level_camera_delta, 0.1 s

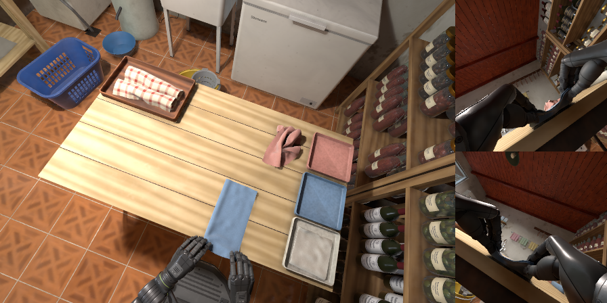R 98 829 -48, -7 41 91, 3 -91 42, 0, tips 15 38 126, 20 52 126, 3 51 127, -13 47 122, -27 48 109. L 4 830 -13, 65 43 63, -28 90 -33, 0, tips 15 -38 127, 21 -52 126, 3 -49 127, -12 -47 122, -28 -49 110. Base. Camera 858, 9 92 38, 100 -9 0

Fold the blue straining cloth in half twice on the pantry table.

R503485507485500505500t501518495i500488496m502493497r500500500l500500500 L502485508485499506500t501478494i499511496m502505496l500499500 B500500500
